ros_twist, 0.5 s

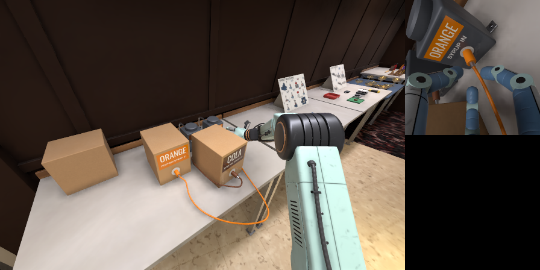R 657 -243 76, 81 28 -51, -46 -22 -86, 28, tips 0 -23 147, 19 11 147, -19 11 147. Base. Camera 63 174 564, 76 -34 -55, -41 -91 0

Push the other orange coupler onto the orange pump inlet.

twist: {linear: {x: -0.053, y: -0.086, z: 0.135}, angular: {x: -0.13, y: 0.25, z: 0.29}}
gripper: {position: 0.045}
thumb: {thumb_x: 0.000, thumb_y: -0.006, thumb_z: 0.000}
index: {index_x: 0.006, index_y: 0.002, index_z: 0.000}
middle: {middle_x: -0.006, middle_y: 0.004, middle_z: 0.000}
cmd_vel: {linear: {x: 0.000, y: 0.000}, angular: {z: 0.000}}
